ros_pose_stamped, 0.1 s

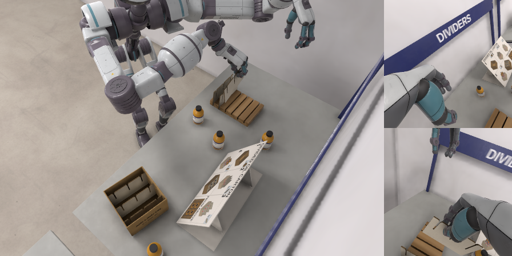R 551 317 279, 0 23 -97, 89 45 11, 0, tips 22 48 153, 34 68 154, 8 68 154. L 644 510 459, 7 -8 -99, -100 -1 -7, 55, tips 22 -18 153, 34 -93 155, 9 -96 154. Base. Camera 1318 -330 1213, -51 27 -82, 46 89 1
right_pose: {position: {x: 0.5509, y: 0.3166, z: 0.2793}, orientation: {x: -0.517, y: -0.848, z: -0.101, w: 0.060}}
right_gripper: {position: 0.0000}
right_thumb: {thumb_x: 0.0218, thumb_y: 0.0484, thumb_z: 0.1529}
right_index: {index_x: 0.0338, index_y: 0.0677, index_z: 0.1545}
right_middle: {middle_x: 0.0085, middle_y: 0.0676, middle_z: 0.1542}
left_pose: {position: {x: 0.6438, y: 0.5100, z: 0.4587}, orientation: {x: 0.707, y: -0.705, z: 0.054, w: 0.004}}
left_gripper: {position: 0.0555}
left_thumb: {thumb_x: 0.0215, thumb_y: -0.0183, thumb_z: 0.1535}
left_index: {index_x: 0.0337, index_y: -0.0926, index_z: 0.1546}
left_middle: {middle_x: 0.0087, middle_y: -0.0957, middle_z: 0.1545}
base: {forward: 0.0000, left: 0.0000, turn_left: 0.000}

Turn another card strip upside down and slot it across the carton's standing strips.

right_pose: {position: {x: 0.5765, y: 0.2717, z: 0.3033}, orientation: {x: -0.493, y: -0.847, z: -0.159, w: 0.119}}
right_thumb: {thumb_x: 0.0247, thumb_y: 0.0636, thumb_z: 0.1478}
right_index: {index_x: 0.0323, index_y: 0.0601, index_z: 0.1517}
right_middle: {middle_x: 0.0079, middle_y: 0.0600, middle_z: 0.1505}
left_pose: {position: {x: 0.6533, y: 0.4576, z: 0.4730}, orientation: {x: 0.701, y: -0.706, z: 0.104, w: 0.009}}
left_gripper: {position: 0.0383}
left_thumb: {thumb_x: 0.0215, thumb_y: -0.0273, thumb_z: 0.1535}
left_index: {index_x: 0.0337, index_y: -0.0816, index_z: 0.1546}
left_middle: {middle_x: 0.0087, middle_y: -0.0847, middle_z: 0.1545}
